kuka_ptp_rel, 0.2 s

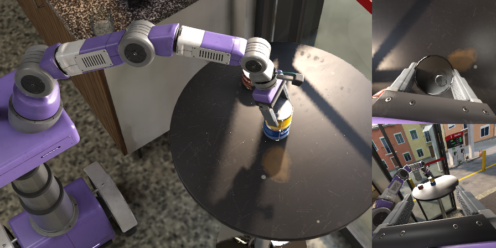R joints 16 -14 0 135 73 74 61, 323 -86 325, 32 95 -7, 94 -32 -10, 94. L joints 47 45 7 36 -14 65 164, 485 667 105, 32 17 -93, 48 -88 0, 73. Torso joints 379. Camera 1116 30 1585, -44 24 -87, 55 83 -5

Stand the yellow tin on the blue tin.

L: GRIP(94.0)
